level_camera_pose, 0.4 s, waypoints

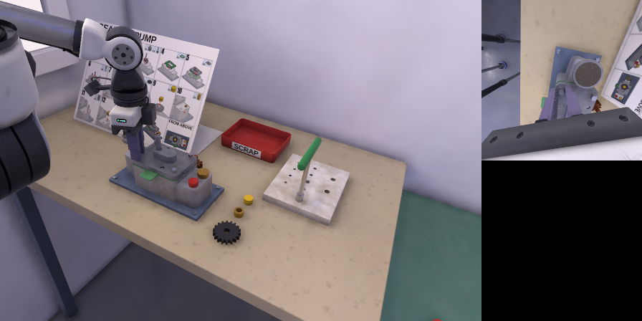R -197 416 597, 0 100 0, 6 0 100, 16. Base. Camera 517, 4 58 81, 100 -7 0
R451604399500600500506500600016 B500500500

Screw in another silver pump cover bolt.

R451604399500600500506500600008
